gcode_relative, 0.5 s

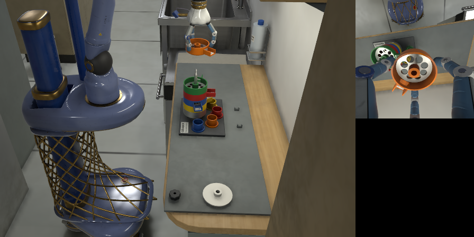R 458 64 1150, 1 0 -100, 62 79 1, 91, tips 0 -54 147, 45 26 147, -46 27 146. Base. Camera 433 -1232 1742, -3 80 -60, 100 4 0

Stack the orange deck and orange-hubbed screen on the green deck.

G91 G1 X-1.0 Y-1.4 Z1.5 A0.1 B0.0 C0.7 S75.6
M100 (base) 0.0 -0.5 0.0
